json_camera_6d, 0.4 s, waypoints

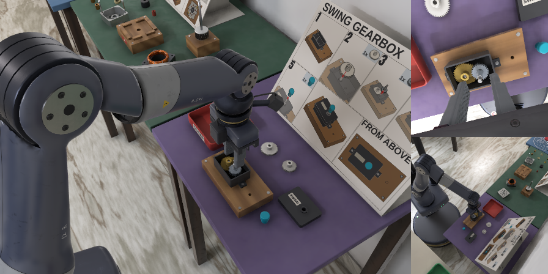R 61 40 823, 7 66 75, 48 64 -60, 31. Camera 1564, -7 -66 -75
{"arm": {"position": [0.061, 0.040, 0.823], "rotation": [0.875, -0.399, 0.275, 0.480, 0.637, -0.603], "gripper": 0.031}}

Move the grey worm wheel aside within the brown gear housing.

{"arm": {"position": [0.067, 0.059, 0.845], "rotation": [0.875, -0.398, 0.276, 0.480, 0.636, -0.604], "gripper": 0.020}}
